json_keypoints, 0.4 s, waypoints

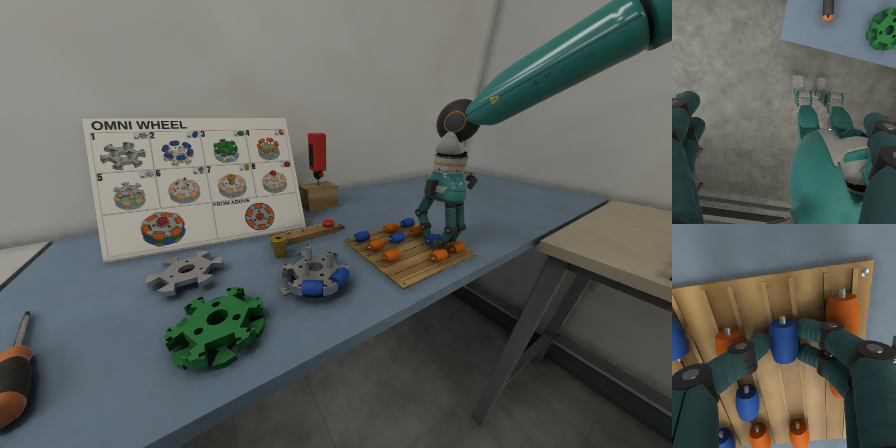R 375 -513 27, 0 0 -100, -97 25 0, 20, tips 0 -19 146, 12 17 147, -12 17 148. L 361 240 452, 0 0 -100, 0 -100 0, 126, tips 0 75 145, 12 -74 147, -12 -74 147. Base. Head -40 26. Camera 178 -59 269, 69 -58 -43, -64 -77 0
{"right": {"points": [375.8, -512.7, 146.5, 394.4, -517.9, 26.5, 356.2, -507.9, 26.6], "thumb": [0.0, -19.5, 145.6], "index": [11.5, 17.3, 147.2], "middle": [-11.5, 17.0, 147.5]}, "left": {"points": [361.1, 239.6, 572.5, 361.1, 166.5, 452.5, 361.0, 312.6, 452.5], "thumb": [0.0, 75.1, 145.4], "index": [11.5, -74.1, 146.5], "middle": [-11.5, -74.1, 146.5]}, "base": [0.0, 0.0, 0.000], "head": [-0.699, 0.448]}

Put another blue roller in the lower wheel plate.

{"right": {"points": [375.6, -511.3, 166.5, 387.0, -514.5, 46.5, 364.7, -508.4, 46.5], "thumb": [0.0, -8.5, 141.4], "index": [11.5, 9.8, 144.1], "middle": [-11.5, 9.1, 143.9]}, "left": {"points": [361.2, 239.5, 572.5, 361.2, 166.4, 452.6, 361.1, 312.5, 452.5]}, "base": [0.0, -0.1, 0.000]}
